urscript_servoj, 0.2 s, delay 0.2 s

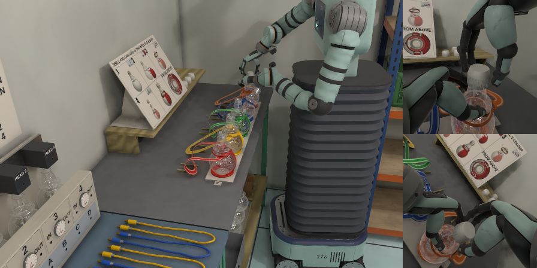R joints 34 45 -58 136 54 -116 114, 346 -127 971, 1 0 -100, 100 3 1, 40, tips 4 12 103, 23 64 105, 3 64 105. L joints 12 9 -49 102 22 -45 75, 347 -123 919, -6 -77 -64, -98 15 -8, 40, tips 13 -11 105, 19 -59 105, 5 -68 105. Torso joints 360. Base. Camera 397 1649 1596, 9 -88 -47, -100 -8 -5
servoj([0.5910, 0.7937, -1.0172, 2.3702, 0.9424, -2.0306, 1.9983]) # right
rq_move(130) # right
set_thumb([0.004, 0.012, 0.103]) # right
set_index([0.023, 0.064, 0.105]) # right
set_middle([0.003, 0.064, 0.105]) # right
servoj([0.2087, 0.1640, -0.8603, 1.7827, 0.3859, -0.7794, 1.3052]) # left
rq_move(128) # left
set_thumb([0.013, -0.011, 0.105]) # left
set_index([0.019, -0.059, 0.105]) # left
set_middle([0.005, -0.068, 0.105]) # left
set_torso([0.360])
set_base([0.000, 0.000, 0.0000])

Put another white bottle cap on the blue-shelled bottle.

servoj([0.6199, 0.7927, -0.9689, 2.4086, 1.0521, -2.1207, 2.0388]) # right
rq_move(75) # right
set_thumb([0.012, 0.004, 0.104]) # right
set_index([0.021, 0.073, 0.105]) # right
set_middle([0.006, 0.073, 0.105]) # right
servoj([0.2058, 0.1623, -0.8608, 1.7760, 0.3795, -0.7727, 1.3034]) # left
rq_move(175) # left
set_thumb([0.017, -0.052, 0.090]) # left
set_index([0.017, -0.039, 0.098]) # left
set_middle([0.004, -0.049, 0.099]) # left
set_base([0.000, 0.000, -0.0001])
